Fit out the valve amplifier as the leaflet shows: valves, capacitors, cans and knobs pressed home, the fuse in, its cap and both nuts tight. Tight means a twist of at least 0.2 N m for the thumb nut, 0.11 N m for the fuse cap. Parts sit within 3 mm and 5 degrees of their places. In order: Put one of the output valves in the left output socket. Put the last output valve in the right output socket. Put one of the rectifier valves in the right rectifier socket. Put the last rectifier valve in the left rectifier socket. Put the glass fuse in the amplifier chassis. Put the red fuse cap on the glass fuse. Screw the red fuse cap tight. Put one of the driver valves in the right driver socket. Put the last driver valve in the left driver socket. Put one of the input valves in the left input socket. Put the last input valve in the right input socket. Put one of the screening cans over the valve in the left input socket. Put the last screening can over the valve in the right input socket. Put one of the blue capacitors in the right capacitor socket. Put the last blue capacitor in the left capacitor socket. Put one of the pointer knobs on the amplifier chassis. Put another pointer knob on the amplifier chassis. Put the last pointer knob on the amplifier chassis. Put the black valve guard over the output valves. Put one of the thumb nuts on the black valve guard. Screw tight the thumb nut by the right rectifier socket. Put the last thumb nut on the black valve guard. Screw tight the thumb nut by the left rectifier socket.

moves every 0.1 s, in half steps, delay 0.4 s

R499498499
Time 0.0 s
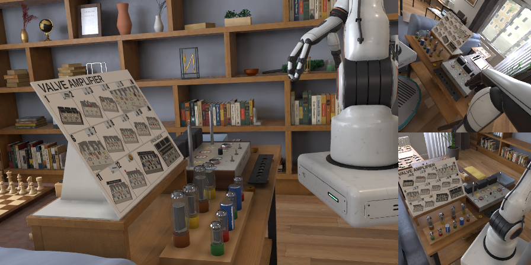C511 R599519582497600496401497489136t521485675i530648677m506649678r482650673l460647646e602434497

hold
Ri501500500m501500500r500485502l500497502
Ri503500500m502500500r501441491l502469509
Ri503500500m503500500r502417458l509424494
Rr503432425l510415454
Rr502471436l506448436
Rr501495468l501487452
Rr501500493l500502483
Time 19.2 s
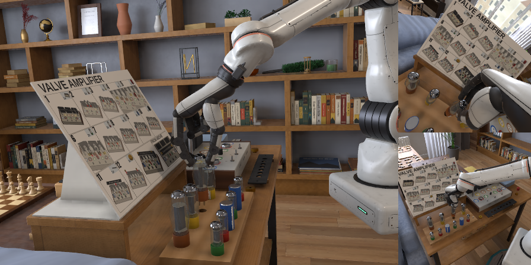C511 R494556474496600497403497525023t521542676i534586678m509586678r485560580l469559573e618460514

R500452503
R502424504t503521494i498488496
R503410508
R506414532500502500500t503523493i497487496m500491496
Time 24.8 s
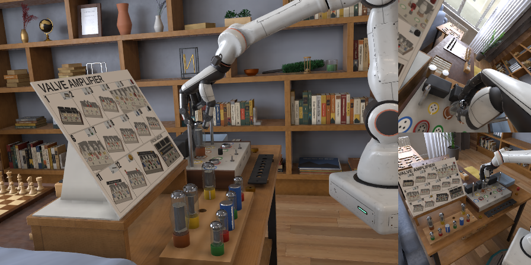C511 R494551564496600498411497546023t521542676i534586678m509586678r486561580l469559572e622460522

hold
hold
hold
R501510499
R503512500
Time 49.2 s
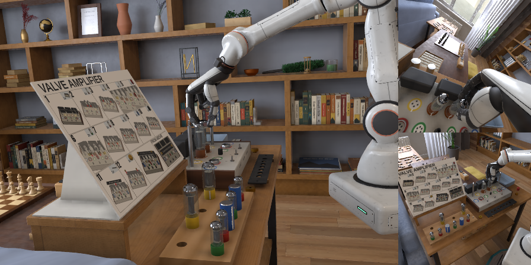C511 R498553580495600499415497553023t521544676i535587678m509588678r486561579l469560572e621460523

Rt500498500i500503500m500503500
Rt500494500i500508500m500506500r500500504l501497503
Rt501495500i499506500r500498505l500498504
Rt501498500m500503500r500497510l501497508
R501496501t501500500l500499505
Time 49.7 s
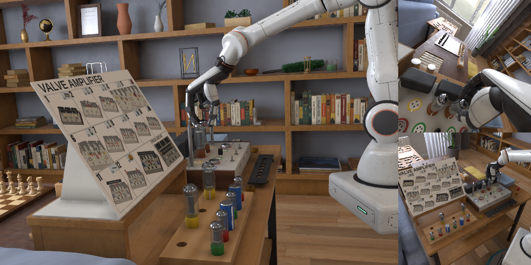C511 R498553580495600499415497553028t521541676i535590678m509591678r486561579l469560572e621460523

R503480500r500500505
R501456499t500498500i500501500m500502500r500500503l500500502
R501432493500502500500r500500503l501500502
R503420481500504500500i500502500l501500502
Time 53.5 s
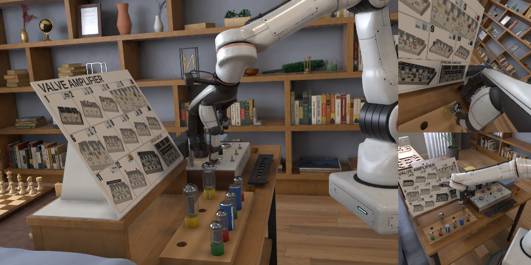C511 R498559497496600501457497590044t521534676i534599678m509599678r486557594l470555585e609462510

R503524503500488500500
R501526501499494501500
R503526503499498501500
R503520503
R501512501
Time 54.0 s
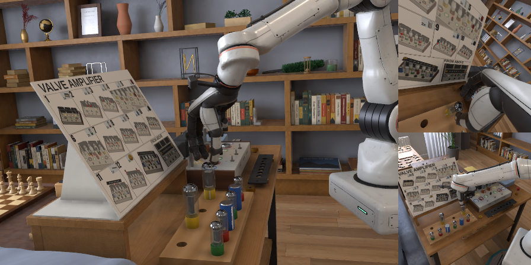C511 R499561497496600501451497587044t521534676i534599678m509599678r486557594l470555585e610462510

hold
R501500501
hold
hold
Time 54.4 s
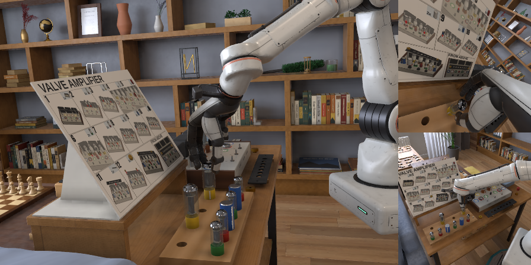C511 R499566497496600501448497585044t521534676i534599678m509599678r486557594l470555585e610462510

Rt500504500i500495500m500495500
hold
Rt500504500i500495500m500495500
Rt500503500i500494500m500495500
Rt500503500m500495500
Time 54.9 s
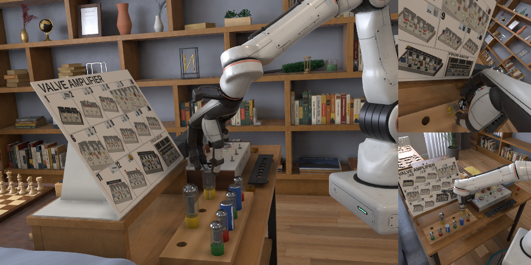C511 R499567497495600501448497585044t521534676i534599678m509599678r486557594l470555585e609462510

Rt500503500i500494500m500495500
Rt500504500i500494500m500494500
Rt500499500i500499500m500494500
Rt500505499i499496499m500498499
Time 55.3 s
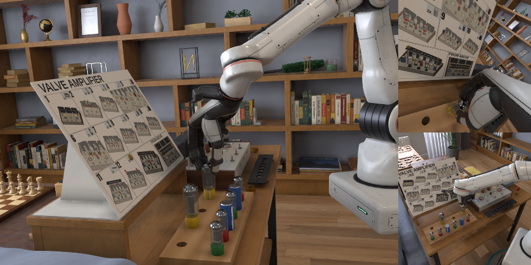C511 R499567497495600501448497585031t521539676i534591678m509592678r486557594l470555585e609462510

Rt502517495i498492497m500494496r500501497l501501497
Rt502524493i498489496m500492495r500500496l501501496
Rt502522494r500500496
Rt502522494i498488496m499491496r500500496l501501496
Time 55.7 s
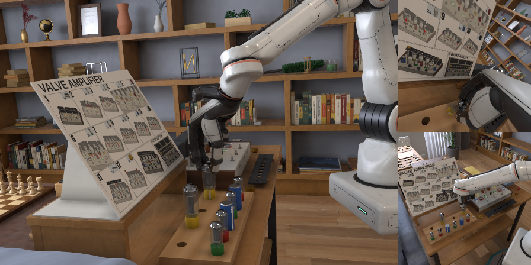C511 R499567497495600501448497585027t521539677i534588679m509587679r486557594l470555585e609462510

Rm499490496r500500496
Rt502523494r500500496l500501497
Rr500501496l500500497
R501496501t503524493i498487496r500501496l500501497
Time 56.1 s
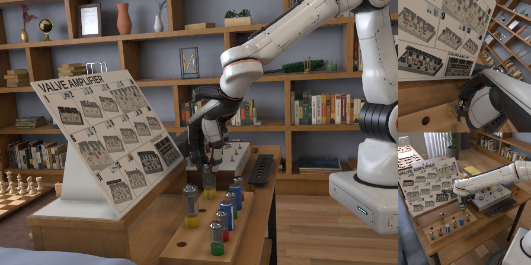C511 R499567497495600501448497586025t521541676i534587678m509587677r486557590l470556581e609462510

Rm500489496r500501496l500501497
Rt503525493r499501497l500501497
Ri498486496r499501497l500501498
Rt503526492m499488495r499502498
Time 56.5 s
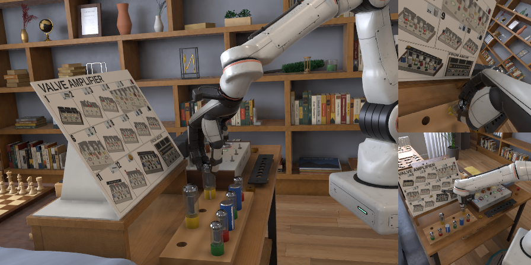C511 R499567497495600501448497585024t521542676i534587678m509587677r486557585l470557576e609462510

R500494503i497485495l500501499
R500490503r500502499
R501486501t504527492r500502499
R501482501t504528491
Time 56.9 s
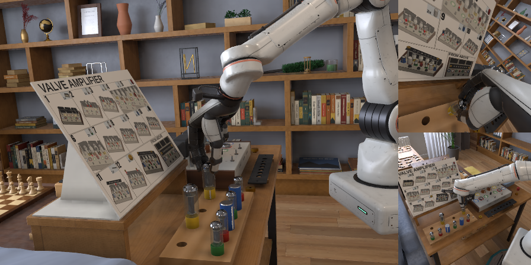C511 R499567497495600501448497585024t521542676i534588678m509587678r486558581l469559573e609462510

R501468501i497484495m499487495
R501450501t504529491
R500426503m500487494
R502412510500496500500
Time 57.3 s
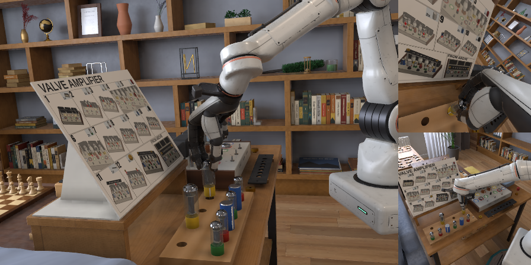C511 R499565497495600501448497586024t521542676i534587678m509587678r486561579l469560572e610462510

R506416535500488500500
R510434563501480499500
R514462586500472500500
R516486596500468500500
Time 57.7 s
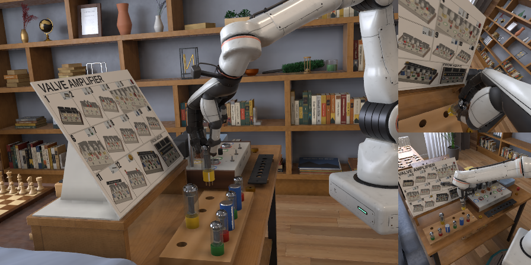C511 R498552497495600501448497585024t521542676i534587678m509586678r486561579l469560572e613461512

R520496600500468500500
R520498600501466501500
R520498594500466503500
R517498588500466503500
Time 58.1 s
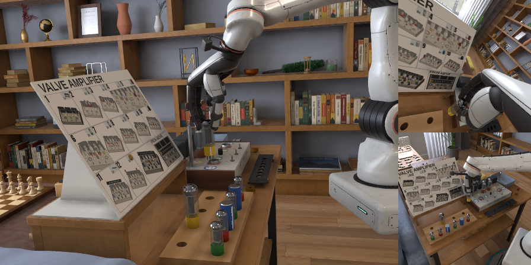C511 R501541511496600500434497575024t521542676i534587678m509586678r486561579l469560572e625460518

R515498581501466501500
R516498577501466501500
R516498571501468501500
R517498567501470501500
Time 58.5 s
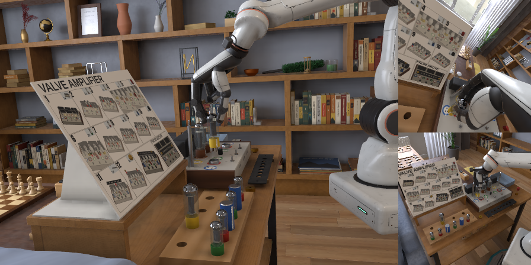C511 R504541529496600498418498557024t521542676i534587678m509586678r486561579l469560572e638460520

R516498563501470501500
R514498564501470501500
R514498567501470501500
R516500569500468500500
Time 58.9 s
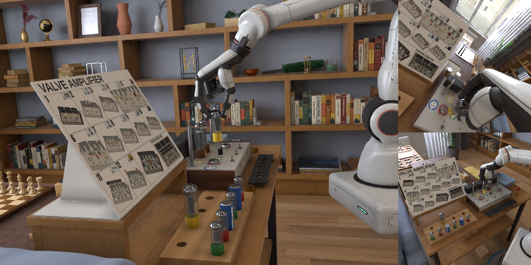C511 R508540547497600497405498531024t521542676i534587678m509586678r486561579l469560572e642460516

R516500571500466500500
R516500574500464500500
R514500577500464500500
R500502581500466500500
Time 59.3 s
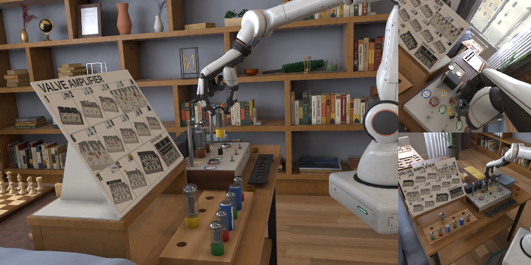C511 R511540559497600497401497511024t521542676i534587678m509586678r486561579l469560572e637460515

R478506583501472499500
R453510576500482497500
R442520558
R452540538
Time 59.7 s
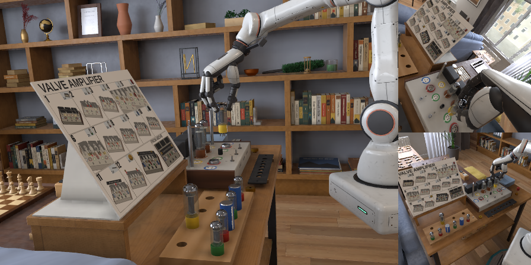C511 R515540575497600496401496483024t521542676i534587678m509586678r486561579l469560572e627460522

R473550518t503529490i497484494m499488495
R490546505503500503500
R499530499
R501512496
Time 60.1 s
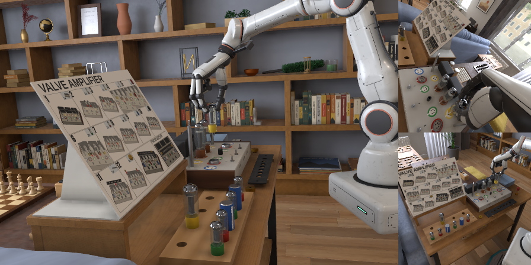C511 R507542591498600495405497469024t521542676i534587678m509586677r486561579l469560572e611463537

R503502497
hold
hold
hold
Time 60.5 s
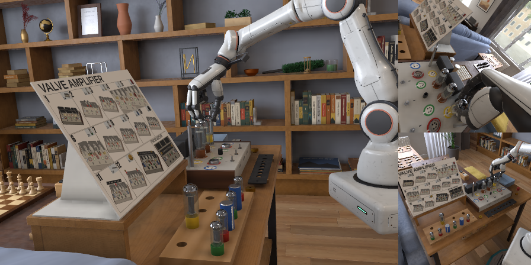C511 R503552594498600495405497469023t521542676i534587678m509586678r486561579l469560572e606465542

hold
R501498496
hold
hold
hold
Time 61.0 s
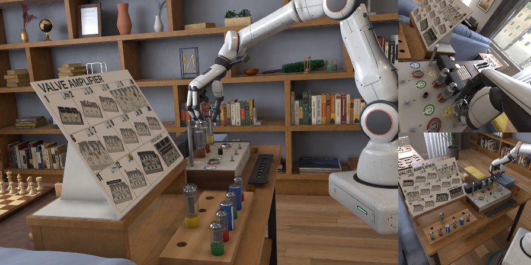C511 R503552594498600496405497469023t521542676i534588678m509586678r486561579l469560572e607465541

R501502499500504500500
R503504497500510500500
R503506497
R504506498
R503506500
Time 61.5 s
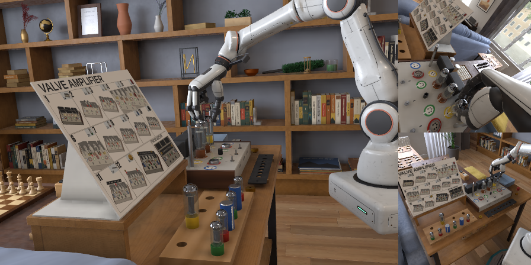C511 R503552593498600496405497469023t521542676i534588678m509586678r486561579l469560572e607465541

R501504499
R501504499
R501506499
R501506499
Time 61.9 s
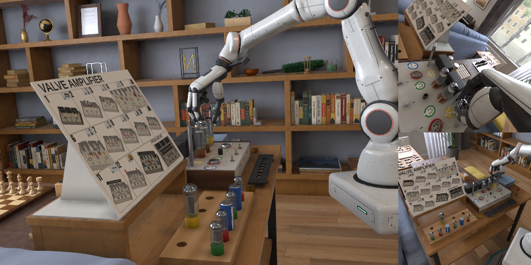C511 R503554593498600496404497473023t521542676i534588678m509586678r486561579l469560572e608465540

R501508499
R501510499
hold
R501506499
